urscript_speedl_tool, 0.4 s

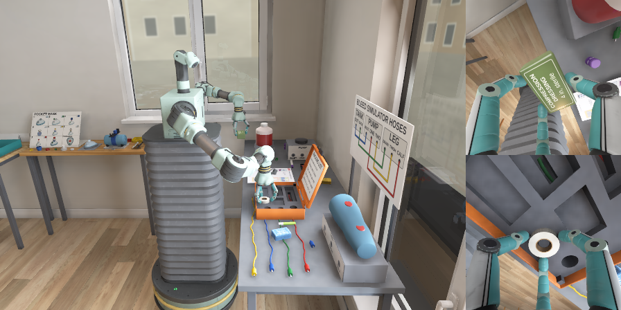R 134 769 1397, 0 100 0, 30 0 -95, 56, tips 0 -36 147, 31 19 147, -31 18 147. L 23 622 2079, 0 100 0, 100 0 4, 66, tips 0 47 147, 32 -20 146, -32 -21 146. Base. Camera 828, -1 35 93, 100 3 0

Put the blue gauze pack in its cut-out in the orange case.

speedl(in_tool([-0.002, -0.001, -0.064, 0.00, 0.00, 0.00]), a=5) # right
rq_move(155) # right
set_thumb([0.000, 0.000, 0.000]) # right
set_index([0.000, 0.000, 0.000]) # right
set_middle([0.000, 0.000, 0.000]) # right
speedl(in_tool([0.000, 0.000, 0.000, 0.00, 0.00, 0.00]), a=5) # left
rq_move(163) # left
set_thumb([0.000, 0.000, 0.000]) # left
set_index([0.000, 0.000, 0.000]) # left
set_middle([0.000, 0.000, 0.000]) # left
set_base([0.000, 0.000, 0.000])
